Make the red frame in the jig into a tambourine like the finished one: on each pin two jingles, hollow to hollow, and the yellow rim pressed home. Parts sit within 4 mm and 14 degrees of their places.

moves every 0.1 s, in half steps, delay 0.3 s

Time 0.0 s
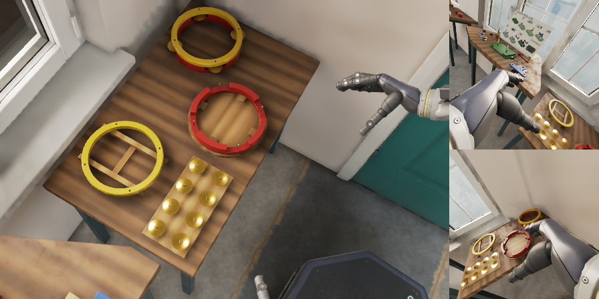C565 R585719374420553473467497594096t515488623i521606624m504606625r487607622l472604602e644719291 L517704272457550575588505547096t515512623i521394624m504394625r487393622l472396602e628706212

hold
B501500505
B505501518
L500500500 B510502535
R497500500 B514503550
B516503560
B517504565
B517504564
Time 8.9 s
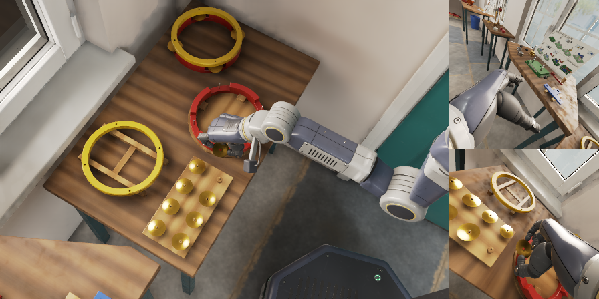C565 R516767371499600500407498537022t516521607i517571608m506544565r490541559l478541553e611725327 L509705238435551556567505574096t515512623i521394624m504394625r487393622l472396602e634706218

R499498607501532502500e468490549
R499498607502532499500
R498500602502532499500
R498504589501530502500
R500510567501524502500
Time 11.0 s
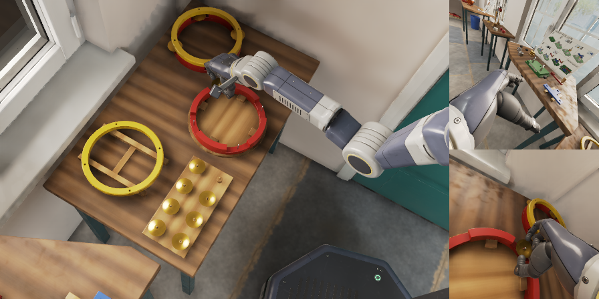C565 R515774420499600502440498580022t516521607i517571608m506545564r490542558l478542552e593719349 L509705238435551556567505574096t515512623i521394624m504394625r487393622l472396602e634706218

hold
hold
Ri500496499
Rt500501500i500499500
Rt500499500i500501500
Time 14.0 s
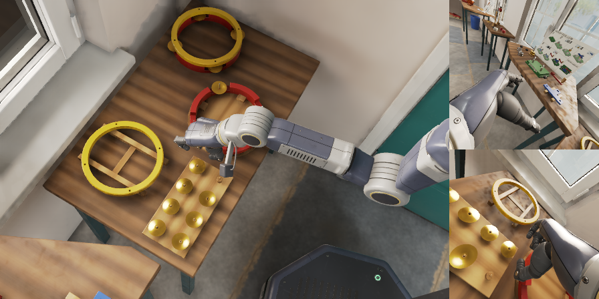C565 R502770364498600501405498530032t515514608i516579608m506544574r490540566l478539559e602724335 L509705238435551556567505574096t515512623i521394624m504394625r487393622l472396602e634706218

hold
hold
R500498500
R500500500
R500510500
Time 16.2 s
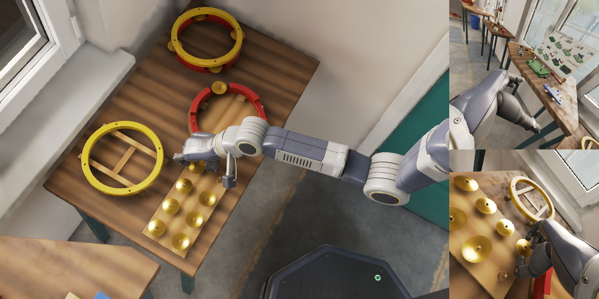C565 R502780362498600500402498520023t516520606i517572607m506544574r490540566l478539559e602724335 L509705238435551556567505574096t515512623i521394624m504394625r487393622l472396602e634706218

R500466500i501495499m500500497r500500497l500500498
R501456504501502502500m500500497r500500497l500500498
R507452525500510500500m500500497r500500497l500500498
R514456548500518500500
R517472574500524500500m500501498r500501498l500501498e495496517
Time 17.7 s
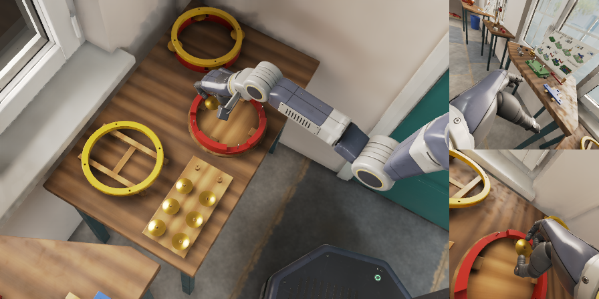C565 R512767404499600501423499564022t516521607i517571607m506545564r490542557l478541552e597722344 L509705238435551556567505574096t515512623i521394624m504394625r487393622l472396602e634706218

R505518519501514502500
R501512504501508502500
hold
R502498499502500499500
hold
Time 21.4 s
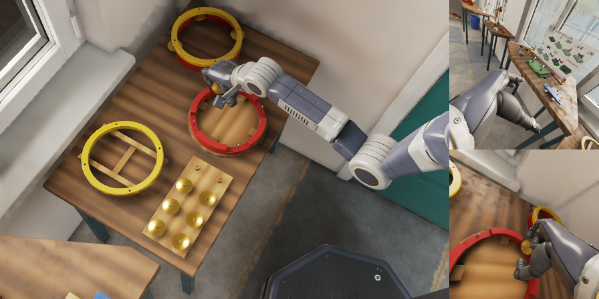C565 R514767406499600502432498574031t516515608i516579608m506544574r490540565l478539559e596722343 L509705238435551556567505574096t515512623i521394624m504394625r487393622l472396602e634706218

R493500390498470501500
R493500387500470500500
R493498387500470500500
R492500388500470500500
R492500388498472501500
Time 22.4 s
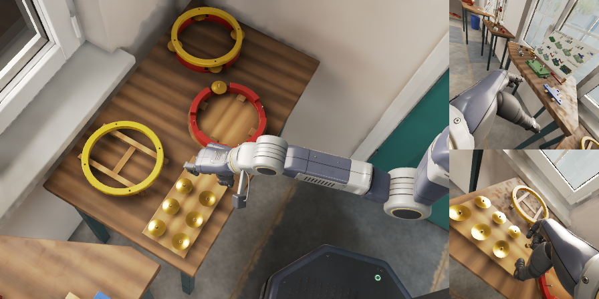C565 R509768347498600501405498530031t516515608i516579608m506544574r490540566l478539560e611725327 L509705238435551556567505574096t515512623i521394624m504394625r487393622l472396602e634706218

hold
hold
hold
R502510499
R503520500
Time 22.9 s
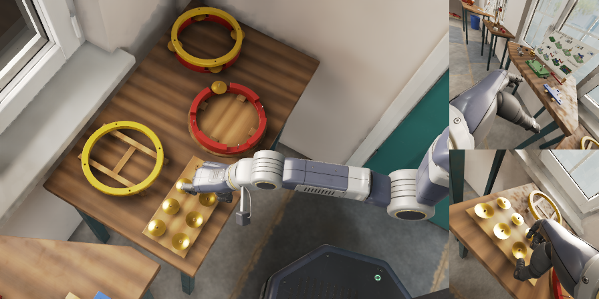C565 R508774340498600500402498520031t516515608i516579608m506544574r490540566l478539560e613725327 L509705238435551556567505574096t515512623i521394624m504394625r487393622l472396602e634706218

R501522502
R501518502
R500510500
hold
hold
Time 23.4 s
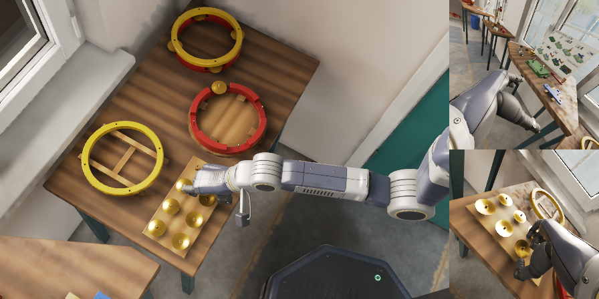C565 R509778340498600500402498520031t516515608i516579608m506544574r490540566l478539560e613725327 L509705238435551556567505574096t515512623i521394624m504394625r487393622l472396602e634706218

Rt500503499i500496499
Rt501505498i501495499
Rt501504499
Rt501505500i501495500
Rt500504500i500495500
Rt499500500i499500500
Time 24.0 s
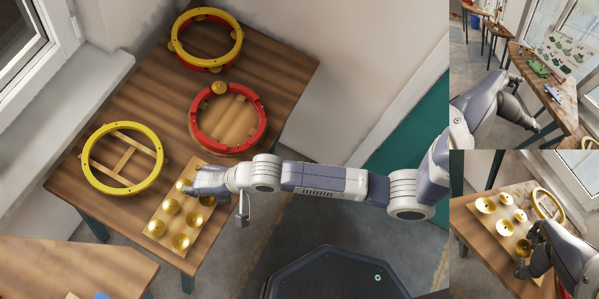C565 R508779340498600500402498520027t516518607i516576608m506544574r490540566l478539560e613725327 L509705238435551556567505574096t515512623i521394624m504394625r487393622l472396602e634706218

Rt500500499i500498499m500500499r500500499l501500499
Rt500502499i500497499m500500497r500500497l501500497
R502498499
R502488499t501504499i501496499m500500497r500500497l501500497
R502478499i501495499m500500497r500500497
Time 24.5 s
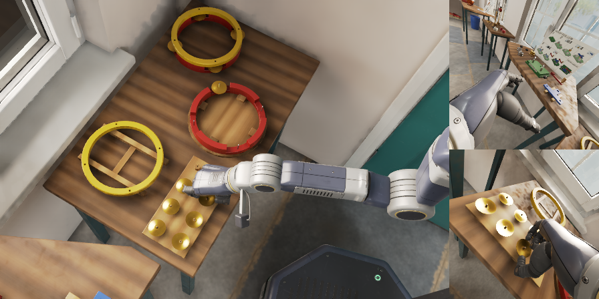C565 R508779340498600500402498520023t516520607i517572607m506544574r490540566l479539559e613725327 L509705238435550556567505574096t515512623i521394624m504394625r487393622l472396602e634706218

R501466502t500504499m500500497r500500497l500500498
R499458506m500500497r500500497l500500498
R494456528500498500500m500500497r500501498l500501498
R489460556500496500500
R486476581500496500500m500501498r500501499l500501499
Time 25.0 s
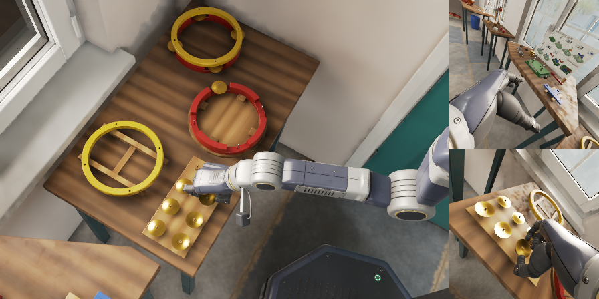C565 R509775340498600500402498520022t517521606i517572608m506544569r490540561l479539555e613725327 L509705238435551556567505574096t515512623i521394624m504394625r487393622l472396602e634706218

R483492596500496500500e463496537
R481498603500496500500
R481498603500496500500m500500499r499501499l500501499
R481498600500496500500
R481498600500496500500
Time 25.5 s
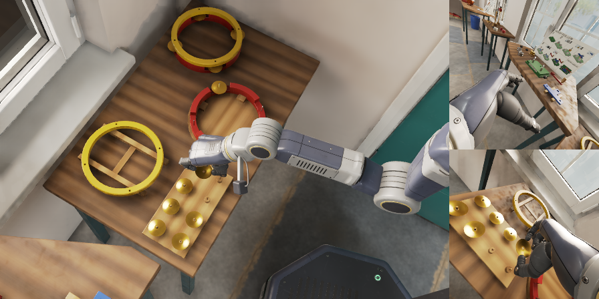C565 R505767356498600500402498517022t517521606i517572608m506545565r490541559l479540553e606725332 L509705238435551556567505574096t515512623i521394624m504394625r487393622l472396602e634706218

R484502591501496502500
R485508574501496502500
R492512548
R497514525500498500500
R499510508
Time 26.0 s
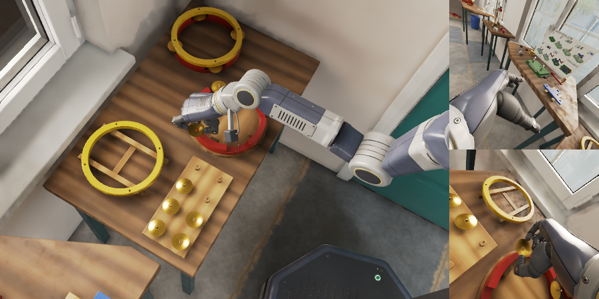C565 R500767384498600500401498513022t517521606i517572608m506545564r490541558l478541552e595721346 L509705238435551556567505574096t515512623i521394624m504394625r487393622l472396602e634706218

hold
hold
hold
hold
hold
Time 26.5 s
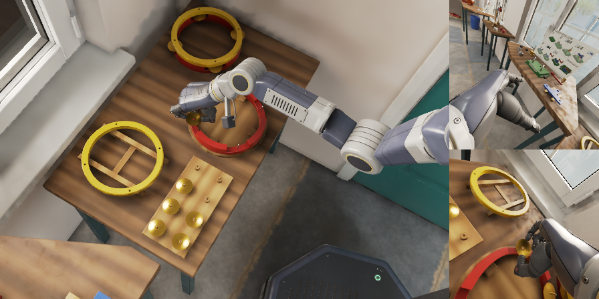C565 R499770391499600500401499512022t517521606i517572608m506545564r490541558l478541552e591718350 L509705238435551556567505574096t515512623i521394624m504394625r487393622l472396602e634706218

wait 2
R500500497
R500502497
R502506496
R502508499
R502512499
R502514499
R502518499
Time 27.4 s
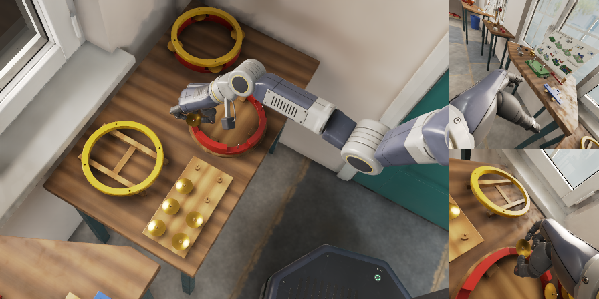C565 R499771390499600500401499512022t517521606i517572608m506545564r490541558l478541552e591719350 L509705238435551556567505574096t515512623i521394624m504394625r487393622l472396602e634706218

R500520500
R500516500
R502510499501500502500
hold
hold
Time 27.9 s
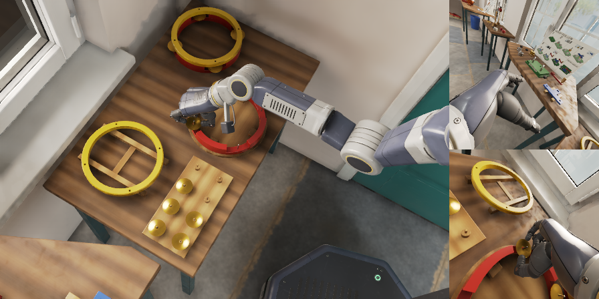C565 R499776390499600500401499512022t517521606i517572608m506545564r490541558l478541552e591718350 L509705238435551556567505574096t515512623i521394624m504394625r487393622l472396602e634706218

hold
hold
Rt500502500i500496499r500501500
Rt500501500i500499500
Rt500499500i500501500r500499500
Rt500498500i500503500r500499500
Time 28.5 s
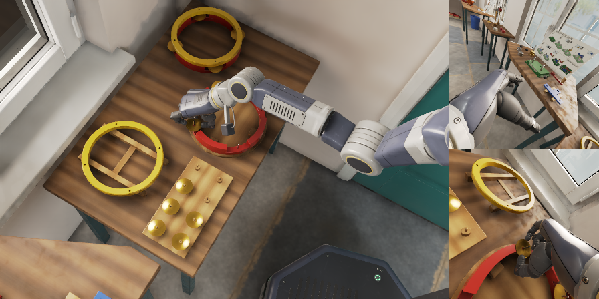C565 R499778390498600500401498512022t517521606i517572608m506545564r490541558l478541552e591719350 L509705238435551556567505574096t515512623i521394624m504394625r487393622l472396602e634706218

Rt499496500i500504500
Rt499495501i499506500m500499503r500500502l500499502
Rm500499506l500500503
Rm500500506r500499506l501498505
R500496500m500500506l500500503
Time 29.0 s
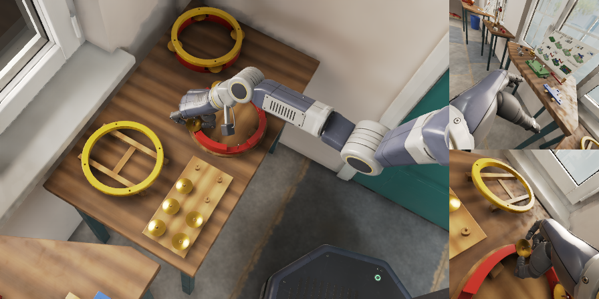C565 R499778390498600500401498512027t516518607i517575608m506545564r490541558l478541552e591719350 L509705238435551556567505574096t515512623i521394624m504394625r487393622l472396602e634706218

R502488499r500500504l500500502
R502476499r500500502l500500502
R503466500m500500501r500500502
R501458494
R497462464500502500500
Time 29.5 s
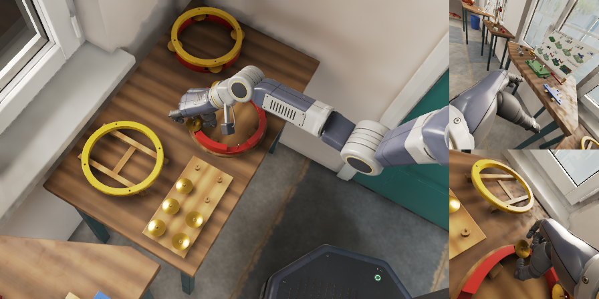C565 R499776390498600500401498511031t516515608i516579608m506544573r490540564l478540557e591719350 L509705238435551556567505574096t515512623i521394624m504394625r487393622l472396602e634706218

R493470428l501499501
R493484403500502500500
R490494390500504500500
R489500385500506500500
R490502390
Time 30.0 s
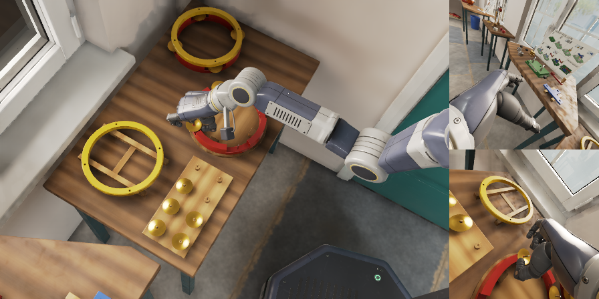C565 R498767380498600500401498513031t516515608i516579608m506544574r490540566l479539559e593720346 L509705238435551556567505574096t515512623i521394624m504394625r487393622l472396602e634706218

R491516404500504500500
R494532423
R496536454500502500500
R500532482500502500500
R501516494
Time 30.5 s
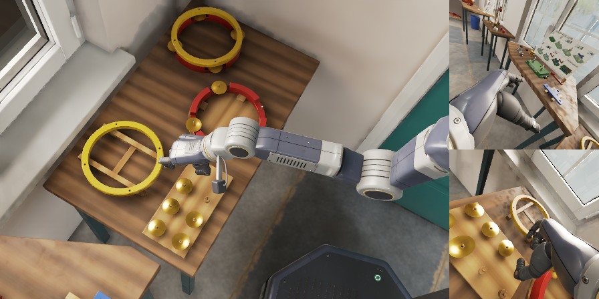C565 R494769352498600501401498517031t516515608i516579608m506544574r490540566l479539560e598723337 L509705238435551556567505574096t515512623i521394624m504394625r487393622l472396602e634706218

R502504499
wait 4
R501498502
hold
hold
hold
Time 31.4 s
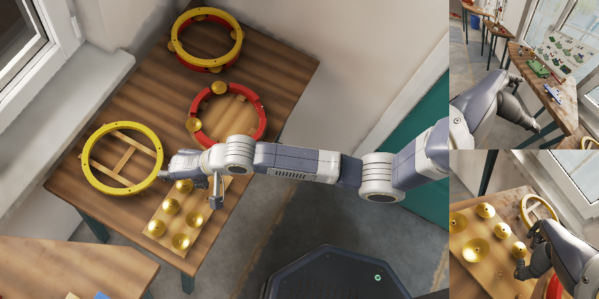C565 R494775348498600501402498518031t516515608i516579608m506544574r490540566l479539560e598724335 L509705238435551556567505574096t515512623i521394624m504394625r487393622l472396602e634706218

R502510499
R503522500
R503524500
R502518499500502500500
R502510499
hold
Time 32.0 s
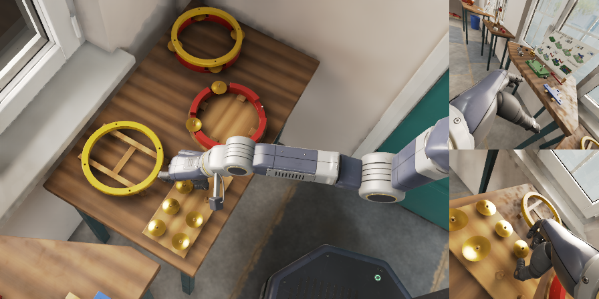C565 R494778348498600501402498518031t516515608i516579608m506544574r490540566l479539560e598724335 L509705238435551556567505574096t515512623i521394624m504394625r487393622l472396602e634706218

hold
Rt501503499i501496500
R500498500t501504499i501495500
Rt501504499
Rt500505499i500495499
Rt500504500i500495500
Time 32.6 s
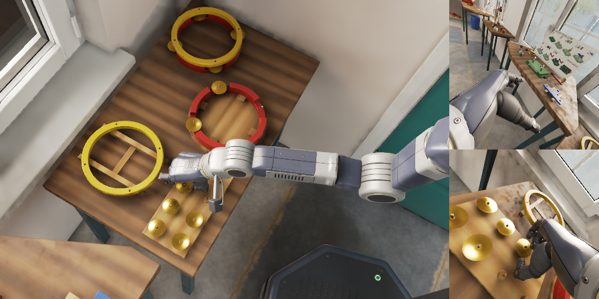C565 R494780348498600501402498519029t516517607i516577608m506544574r490540566l479539560e598724335 L509705238435551556567505574096t515512623i521394624m504394625r487393622l472396602e634706218

Rt500501500i500499500
Ri500498499r500500499l500500499
Rt500502499i500496498m500500497r500500497l500500497
R503498500
R503490500t501504499i501495499m500500497r500500497l501500497
R502478499m500500497r500500497
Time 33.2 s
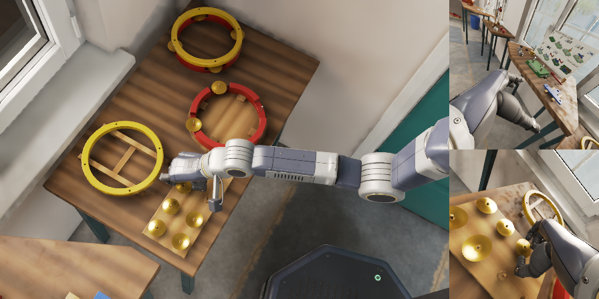C565 R494780348498600501402498519023t516520607i516573608m506544574r490540566l479539559e598724335 L509705238435551556567505574096t515512623i521394624m504394625r487393622l472396602e634706218

R500464500t500504499m500500497r500500497l501501498
R501456504m500500497r500500497l500501498
R503452529500498500500m500500497l500501498
R506454557500496500500
R508472586m500501498r500501499l500501499
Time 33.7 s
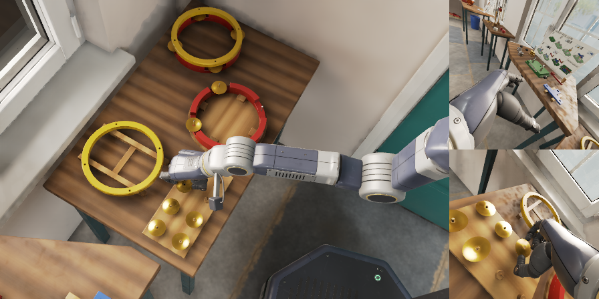C565 R494776348498600501402498519022t517521607i517572608m506544569r490540561l479539555e598724335 L509705238435551556567505574096t515512623i521394624m504394625r487393622l472396602e634706218

R512490604500496500500e488492536
R513498611500494500500
R512500609r500501499l500500499
R510504598500496500500
R510510585500496500500
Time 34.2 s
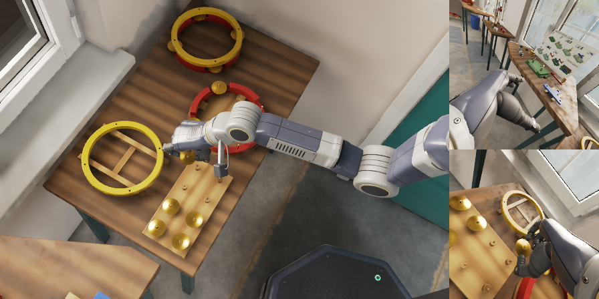C565 R496767366498600501401498516022t517521607i517572608m506545565r490541559l479541553e597723340 L509705238435551556567505574096t515512623i521394624m504394625r487393622l472396602e634706218

R507518556
R504520527500498500500
R504512507
R501502502
hold
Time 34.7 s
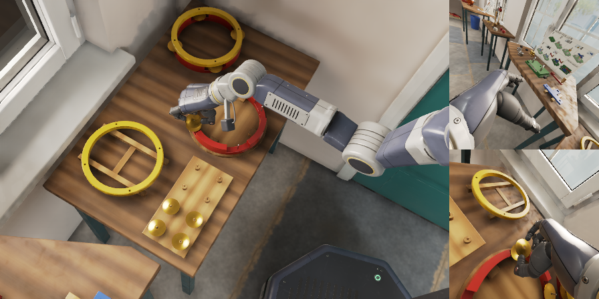C565 R499770390498600500401498512022t517521607i517572608m506545565r490541558l478541552e592719350 L509705238435551556567505574096t515512623i521394624m504394625r487393622l472396602e634706218

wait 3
R500498497
hold
R500498497
hold
hold
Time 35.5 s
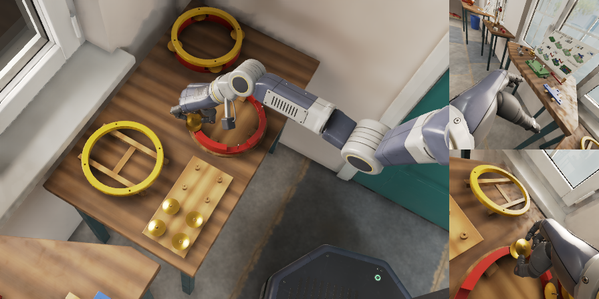C565 R499771391499600500401499512022t517521607i517572608m506545565r490541558l478541552e591719350 L509705238435551556567505574096t515512623i521394624m504394625r487393622l472396602e634706218

hold
R502504499
R502508499
R502510499
R502508499
R502510499
R502514499
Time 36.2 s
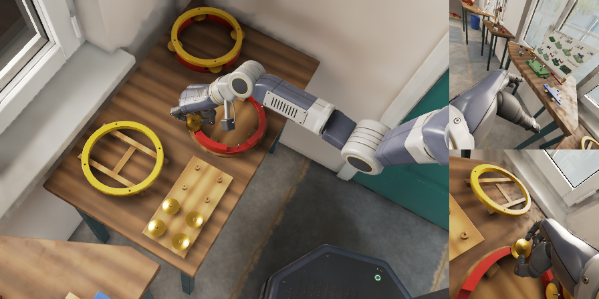C565 R499773391499600500401499512022t517521607i517572608m506545565r490541558l478541552e591719350 L509705238435551556567505574096t515512623i521394624m504394625r487393622l472396602e634706218

R502512499
R500508500
hold
hold
hold
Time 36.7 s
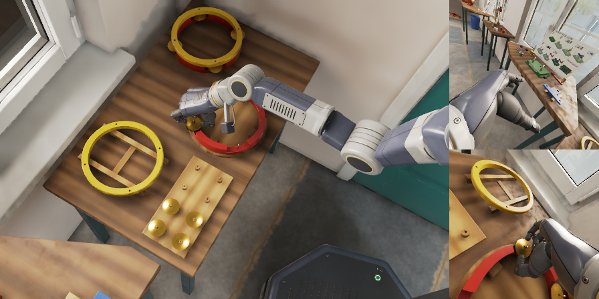C565 R499776391499600500401499512022t517521607i517572608m506545565r490541558l478541552e591719350 L509705238435551556567505574096t515512623i521394624m504394625r487393622l472396602e634706218

Rt500502499i500498499
Rt500499500i500499500
Rt500498500i500501500
Rt499497500i500503500
Rt499496500i499505500
Rt499496501i499506500m500499504r500500502l500499502
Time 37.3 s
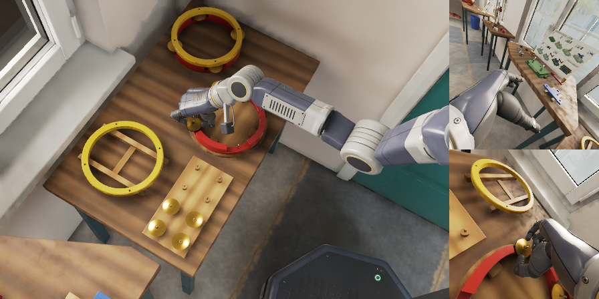C565 R499777391499600500401499512023t517521607i517572608m506545565r490541558l478541552e591718350 L509705238435551556567505574096t515512623i521394624m504394625r487393622l472396602e634706218

Rm500500506l500498505
Rm500500506r500499506
Rm500500505l500500503
Rm500499503r500499505l501501503
R502494499r500500502l501500502
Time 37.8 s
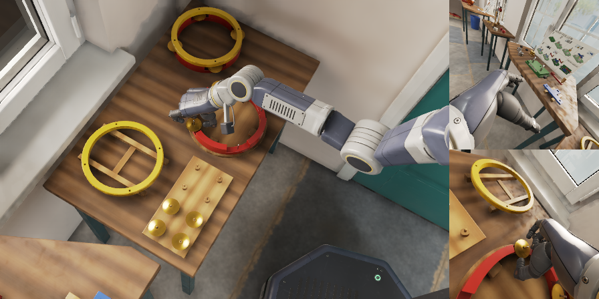C565 R499777391499600500401499512031t516515607i516579608m506544570r490541560l478539555e591718350 L509705238435551556567505574096t515512623i521394624m504394625r487393622l472396602e634706218

R502482499m500500501r500500501
R502470499r500500501l500499501
R502460499l500500501
R502462480
R503470446500502500500
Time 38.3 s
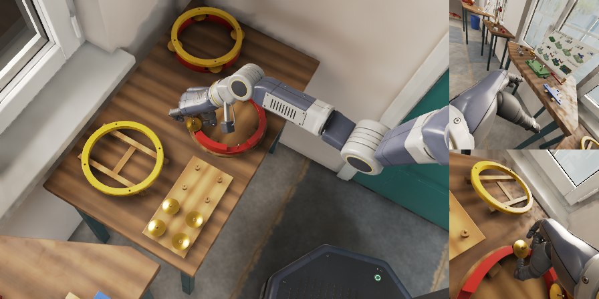C565 R499774391498600500401498512031t516515607i516579608m506544574r490540566l479539559e591719350 L509705238435551556567505574096t515512623i521394624m504394625r487393622l472396602e634706218

R504484417
R506492400500502500500
R505498393500504500500
R504500391500504500500
R505500393500504500500
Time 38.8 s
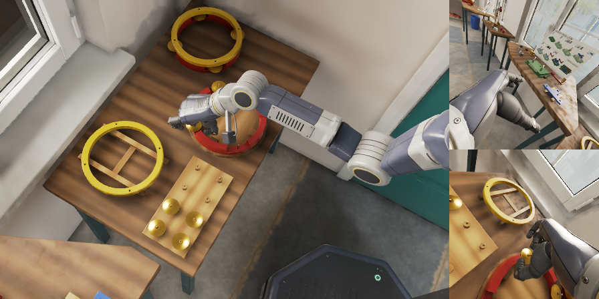C565 R499767378498600500401498513031t516515607i516579608m506544574r490540566l479539560e595721345 L509705238435551556567505574096t515512623i521394624m504394625r487393622l472396602e634706218

R505498393500504500500
R505498393500504500500
R507500391
R506508400500504500500
R504522417
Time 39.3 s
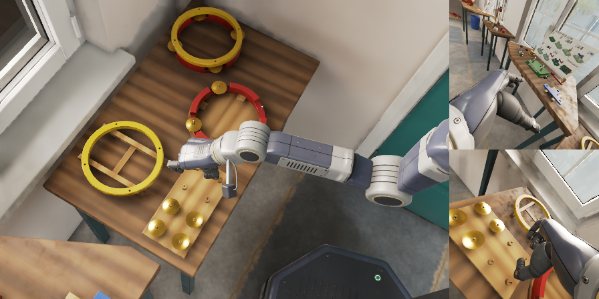C565 R500767348498600501401498517031t516515607i516579608m506544574r490540566l479539560e603724334 L509705238435551556567505574096t515512623i521394624m504394625r487393622l472396602e634706218

R503530443498502501500
R503532472498502501500
R502522490
hold
hold
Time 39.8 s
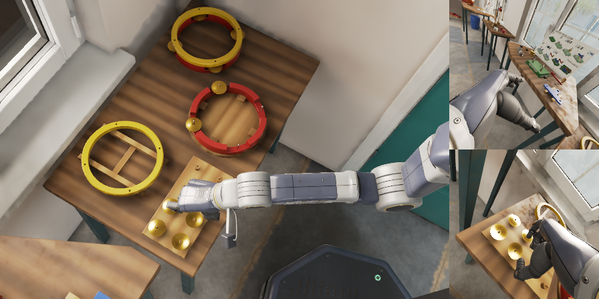C565 R501772327498600501402498520031t516515607i516579608m506544574r490540566l479539560e605725331 L509705238435551556567505574096t515512623i521394624m504394625r487393622l472396602e634706218

hold
hold
hold
R501500502
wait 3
R503510500
R503522500
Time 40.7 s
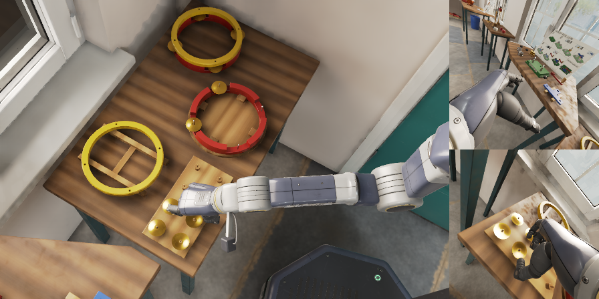C565 R501774326498600500402498520031t516515607i516579608m506544574r490540566l479539560e606725330 L509705238435551556567505574096t515512623i521394624m504394625r487393622l472396602e634706218

R503524500
R502518499
hold
hold
R501498502
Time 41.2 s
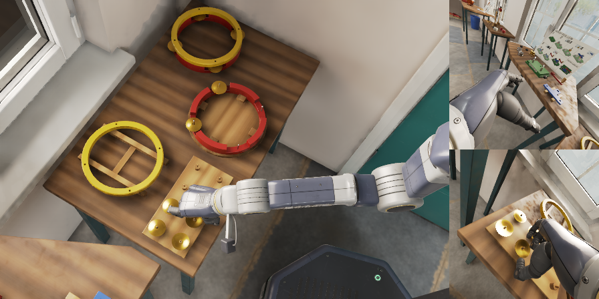C565 R501778327498600500402498520031t516515607i516579608m506544574r490540566l479539560e606725330 L509705238435551556567505574096t515512623i521394624m504394625r487393622l472396602e634706218

Rt501504499i501495500
hold
Ri501495500
Rt500504500i500495500
Rt500504500i500496500
Rt500499500i500499500
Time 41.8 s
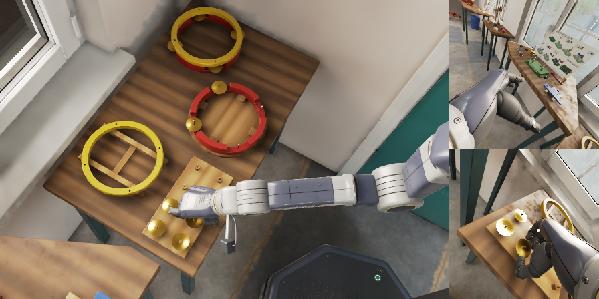C565 R501779327498600500402498520026t516519607i517574608m506544574r490540566l479539560e606725330 L509705238435551556567505574096t515512623i521394624m504394625r487393622l472396602e634706218

Rt500501499i500498499m500500499r500500499l500500499
Rt500503499i501496498m500500497r500500497l501500497
R502496499
R502484499t501504499i501496499m500500497r500500497l501500497
R500470500m500500497r500500497
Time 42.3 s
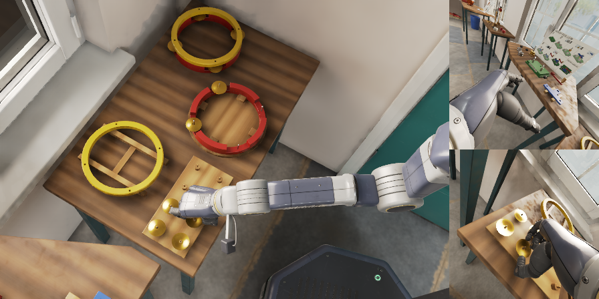C565 R501779327498600500402498520023t516520606i517572608m506544573r490540566l479539559e606725330 L509705238435551556567505574096t515512623i521394624m504394625r487393622l472396602e634706218

R500460500m500500497r500500497l500500498
R510456515500506500500i500495499m500500497r500500497l500500498
R523456541500518500500
R537468565500528500500t499503499m500500497r499501498l500501498
R548484585499532498500
